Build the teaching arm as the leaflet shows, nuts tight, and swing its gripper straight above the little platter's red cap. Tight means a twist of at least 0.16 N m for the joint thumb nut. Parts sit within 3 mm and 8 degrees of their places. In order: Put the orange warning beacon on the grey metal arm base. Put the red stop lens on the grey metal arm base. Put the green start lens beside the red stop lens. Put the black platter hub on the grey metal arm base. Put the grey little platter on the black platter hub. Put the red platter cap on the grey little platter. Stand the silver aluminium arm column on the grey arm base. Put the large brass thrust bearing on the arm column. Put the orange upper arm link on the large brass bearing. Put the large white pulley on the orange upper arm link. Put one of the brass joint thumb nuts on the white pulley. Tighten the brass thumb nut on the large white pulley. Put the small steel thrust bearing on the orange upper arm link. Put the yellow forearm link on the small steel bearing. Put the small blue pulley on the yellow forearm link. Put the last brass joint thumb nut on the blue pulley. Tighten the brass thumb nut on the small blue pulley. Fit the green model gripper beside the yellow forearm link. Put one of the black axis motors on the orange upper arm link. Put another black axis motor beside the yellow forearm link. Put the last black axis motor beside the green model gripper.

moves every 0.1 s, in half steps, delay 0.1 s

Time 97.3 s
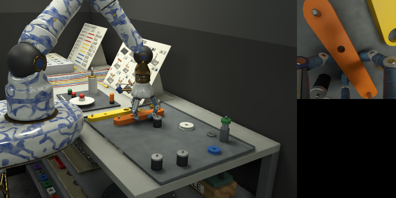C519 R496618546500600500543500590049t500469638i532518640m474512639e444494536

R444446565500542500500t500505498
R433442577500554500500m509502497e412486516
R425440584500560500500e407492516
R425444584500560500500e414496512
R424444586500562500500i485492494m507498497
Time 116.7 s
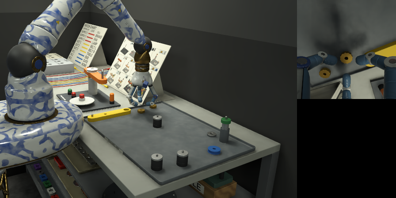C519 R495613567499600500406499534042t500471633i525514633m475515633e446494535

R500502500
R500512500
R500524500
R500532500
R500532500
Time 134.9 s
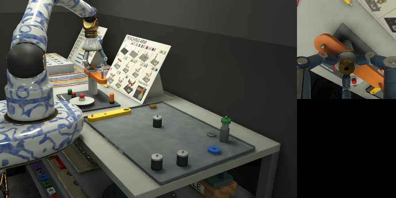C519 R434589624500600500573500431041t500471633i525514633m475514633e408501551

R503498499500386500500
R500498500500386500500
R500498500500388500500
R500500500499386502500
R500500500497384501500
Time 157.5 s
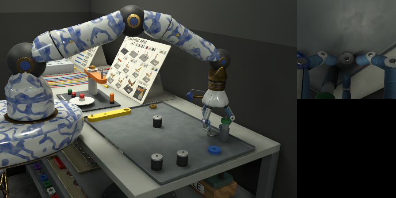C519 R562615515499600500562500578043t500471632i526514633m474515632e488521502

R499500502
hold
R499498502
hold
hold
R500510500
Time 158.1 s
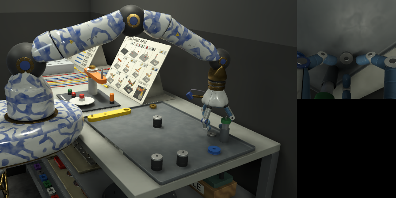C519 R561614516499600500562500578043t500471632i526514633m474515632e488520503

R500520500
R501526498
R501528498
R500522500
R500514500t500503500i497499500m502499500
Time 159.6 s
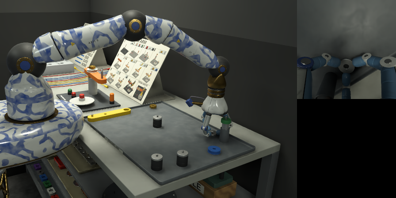C519 R561620516499600500563500578028t500478632i519510632m480511631e489524503

R456452531500492500500
R432450550500488500500
R414452562500484500500t500505498i492496496m507497497
R403456570499482502500t500505497i491496495m508496496
R400462571501482503500t500506497m509496496
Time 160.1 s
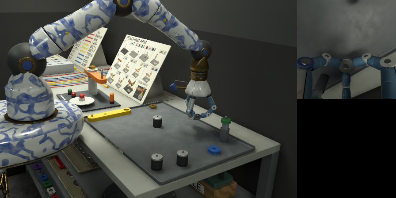C519 R545608528501600500554500584028t500479632i519510632m480511631e479506507

R400464571501482503500i491495495
R400464571499482502500
R399464573499482502500
R402466572499482502500e437460523
R400466571499482502500e438466521
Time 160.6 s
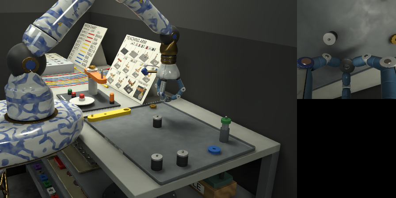C519 R521599545500600500541500591028t500479632i519510632m480511632e462490513

R399466573501482503500e441468516
R400464571501482503500e446472512
R403464570499482502500
R400464571499482502500
R400466571499482502500t500505497i492497496m507497496
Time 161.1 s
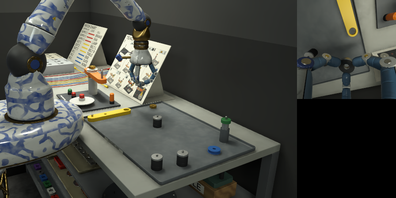C519 R491589566500600500523500597028t500479632i519510632m480511632e446481517

R402466572501482503500t500504497i493497497m506497497
R402466572502482501500i494497497
R401466569500482500500
R404470568499484502500
R415476561501486503500
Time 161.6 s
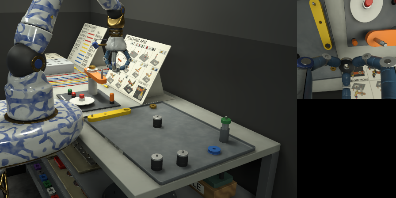C519 R465580585500600500507500600028t500479632i519510632m480511632e434478521

R430484549502488501500i493497496
R453494531500492500500
R472504521i494497497
R487506511
R496500503502500501500
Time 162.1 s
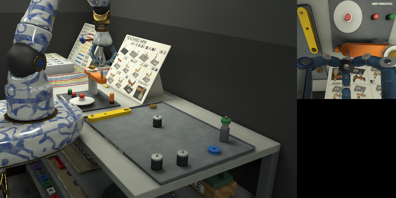C519 R451578596500600499499501600028t500479632i519510632m480511632e430480526

hold
hold
R500500500
R498504499499500502500
R495506497
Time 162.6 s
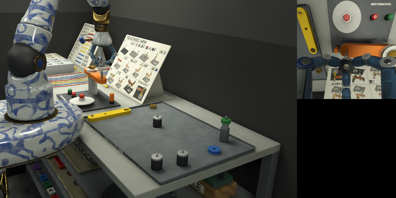C519 R450578596499600500499500600028t500479632i519510632m480511632e430480526

R496508495499500502500
R497510496
R498512499
R500512500
R500510500
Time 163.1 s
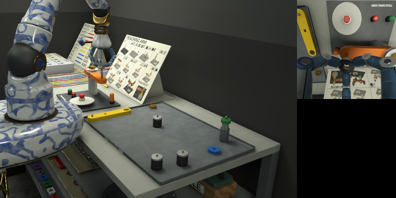C519 R449581595498600499499501600028t500479632i519510632m480511632e430480526

R500510500
R500510500
R500510500
R500510500
R500510500
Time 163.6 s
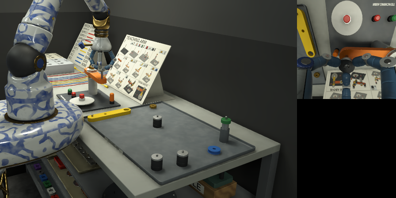C519 R449584595498600499499501600028t500479632i519510632m480511632e431481528

R500510500
R500512500
R500512500t500504498i494498497
R498512499
R498512499
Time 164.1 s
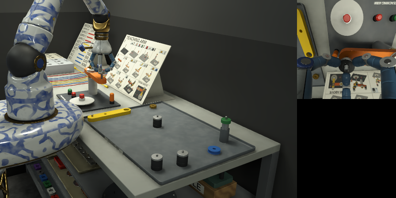C519 R450587595498600499499501600028t500478632i519510632m480511632e431482529

R500512500
R500512500
R500512500
R500512500
R500510500
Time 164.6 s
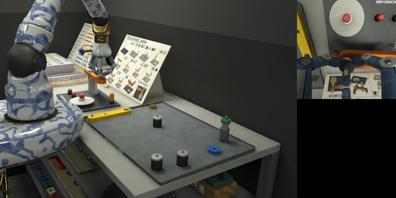C519 R449590595498600499499501600028t500478632i519511632m480511632e432483530

R500510500
R500512500
R500510500
hold
Ri493497497
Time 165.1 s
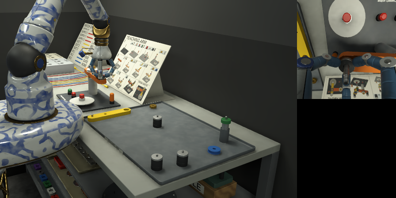C519 R449593595498600499499501600028t500479631i519511632m480511632e432484531

Rt500505498i492496496m507496497
Ri491496495m508496495
Rt500503499i496498498m504498498
R500498500t500499500i500499500m501500500
R500496500i501500500m499500500
Rt500498500i501501500m499501500
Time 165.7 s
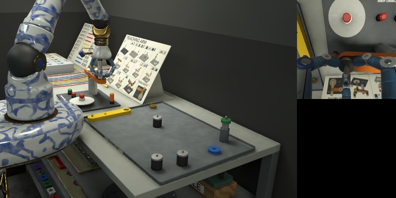C519 R449592595498600499499501600029t500478631i520511633m479512632e432484531

Rt500497500i502502500m498501500
Rt500494500i505503500m495503500
Rt500494501i505503500
hold
hold
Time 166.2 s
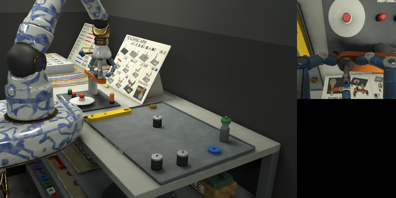C519 R449592595498600499499501600041t500472632i525514633m475514632e432484531

R500486500i501501500
R500468500t500496502i504503502m496502503
R502446496t500493506i508505508m492505508
R504438484500496500500t500493507m493505508
R514466449500482500500
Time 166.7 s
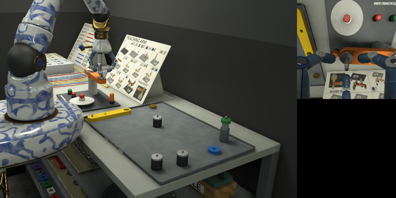C519 R450584595498600499499501600055t500465637i531518638m469518638e431482528

R527504412500466500500t500497503m499501502
R533536397500458500500
R532554399498456499500t500499500
R528566406498456499500t500500499
R527570408500458500500
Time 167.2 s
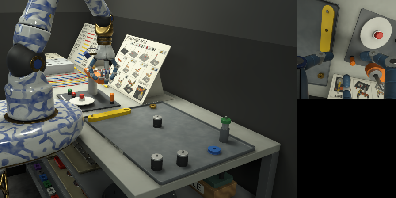C519 R457590571499600500466500594062t500462641i534520640m466520641e432475515

R523564424500464500500t500499501
R516556445498472499500t500499501
R510544469498484499500
R504530484501494498500
R501516494
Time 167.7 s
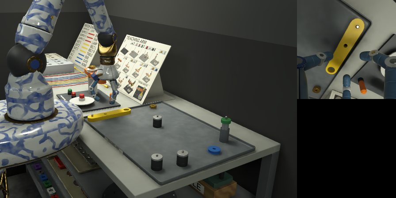C519 R461604556499600500444500583062t500461641i534519640m466520641e439477513

hold
hold
hold
R500508500
R500520500
R500534500
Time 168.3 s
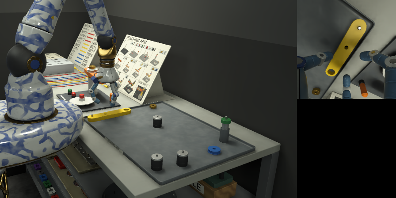C519 R461607556500600500443500582062t500461641i534519640m466520641e440477515

R501540498
R501538498
R500530500
R500520500500500500500
R501512498
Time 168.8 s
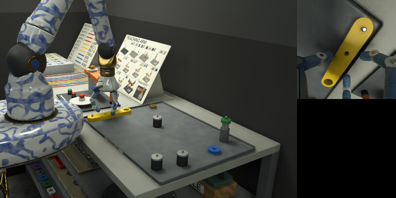C519 R461616556499600500443500582062t500461641i534519640m466520641e444482521

R508504489
R514506478t500502498i497498497m502498497
R512512482t500504498i498498500m501498500
R507514492t500505499i495496499m505496499
R502512496t500507498i492495498m508495498
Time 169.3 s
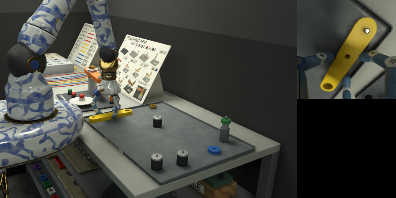C519 R463619553499600500443500582059t500462640i532519639m468519639e447483521

R501508498t500508497i489494496m511493496
hold
Ri494495497m505495497
Rt500507497i497495497
Ri498495497m503495497
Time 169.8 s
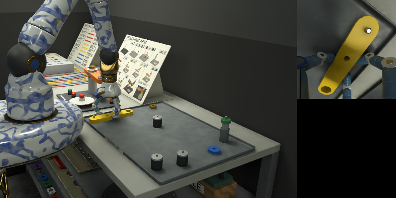C519 R464621552500600500443500582045t500466638i524516637m476516637e447484522

R499498502t500509496m502495497
R499492502t500508495i495496495m505496495
R500482500
R501470498500506500500
R500460500500516500500t500507497i497495498m503495498
